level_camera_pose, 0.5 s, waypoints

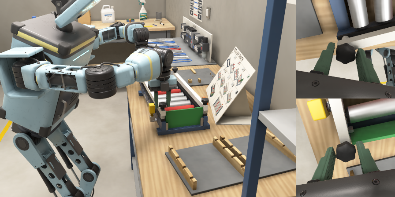R 48 537 1145, 0 100 0, 97 0 22, 39. L -46 537 1585, 0 100 0, -28 0 -96, 39. Base. Camera 682, -1 41 91, 100 2 0
R512634536500600500597500522039 L489634646500600500472500404039 B500500500

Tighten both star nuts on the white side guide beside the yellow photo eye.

R512634536500600500524500597039 L489634646500600500573500432039
